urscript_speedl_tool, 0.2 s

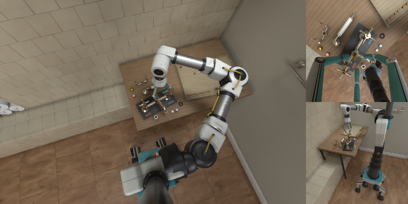R 34 845 391, 1 100 0, 52 0 -85, 48, tips 0 -31 199, 26 15 200, -26 15 200. Base. Camera 1816, 0 93 36, 100 0 0

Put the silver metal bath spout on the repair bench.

speedl(in_tool([-0.015, -0.007, 0.012, -0.01, 0.00, -0.03]), a=5)
rq_move(185)
set_thumb([0.000, 0.000, 0.000])
set_index([0.000, 0.000, 0.000])
set_middle([0.000, 0.000, 0.000])
set_base([0.000, 0.000, 0.00])
